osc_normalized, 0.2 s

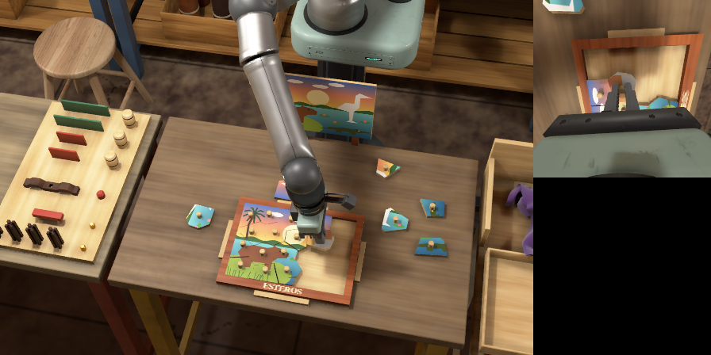R 653 75 43, 0 18 -98, 100 5 1, 11. Base. Camera 1502 222 1480, -55 -17 -81, -22 97 -5

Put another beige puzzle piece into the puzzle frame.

[0.005, 0.009, -0.008, 0.000, 0.000, 0.000, 0.86, 0.000, 0.000, 0.000]
